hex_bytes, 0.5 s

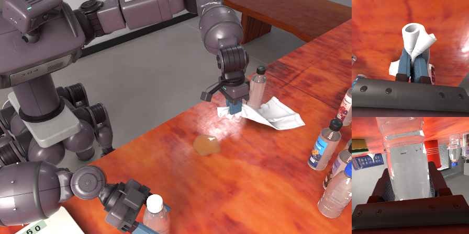R -40 605 330, 84 44 -31, 34 1 94, 55. L 186 599 717, 16 99 -6, -35 12 93, 6. Camera 697, 0 66 75, 100 0 0

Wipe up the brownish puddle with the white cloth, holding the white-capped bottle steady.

8008008008008008007A79A37587D8AEB9E0AD1ECE
